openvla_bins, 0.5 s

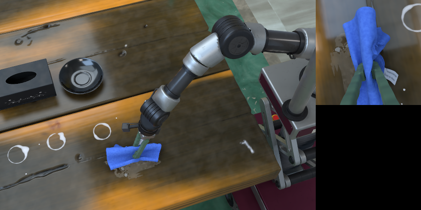R -80 172 1737, -27 58 77, -32 -81 50, 6. Camera 2354, 2 -52 -85

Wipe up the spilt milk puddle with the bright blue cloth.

137 126 130 128 128 128 19
